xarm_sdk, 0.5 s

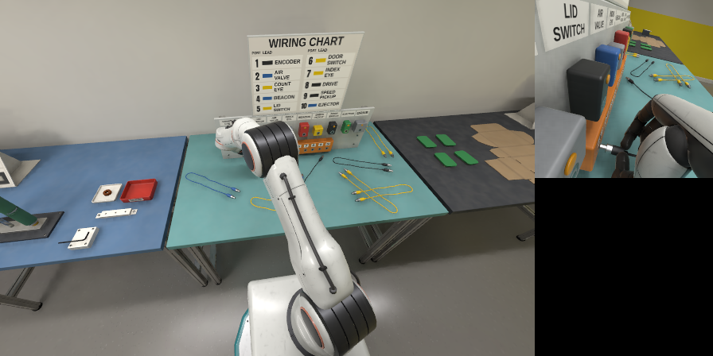R 757 69 884, 37 -7 -93, -17 -99 0, 0, tips 25 51 154, 26 79 157, 10 64 89, -15 61 79, -31 59 72. Base. Head -8 49. Camera 20 147 1594, 65 -9 -75, -14 -99 0
arm.set_servo_cartesian([756.7, 68.6, 883.5, 179.9, -22.1, -9.7])
arm.set_gripper_position(0)
arm.move_thumb(24.8, 51.1, 154.4)
arm.move_index(25.9, 78.7, 156.7)
arm.move_middle(9.6, 64.1, 89.0)
arm.move_ring(-14.7, 60.9, 79.5)
arm.move_little(-31.2, 59.4, 72.4)
base.move(0.0, 0.0, 0.0)
head.move(-7.8, 48.6)

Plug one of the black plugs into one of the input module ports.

arm.set_servo_cartesian([759.1, 68.3, 883.0, 179.9, -22.1, -9.7])
arm.set_gripper_position(2)
arm.move_thumb(26.2, 63.1, 148.9)
arm.move_index(27.8, 67.9, 150.4)
arm.move_middle(9.6, 64.2, 89.0)
arm.move_ring(-14.2, 60.6, 79.4)
arm.move_little(-30.1, 58.6, 72.4)
base.move(-0.1, 0.0, 0.0)
head.move(-7.6, 48.6)
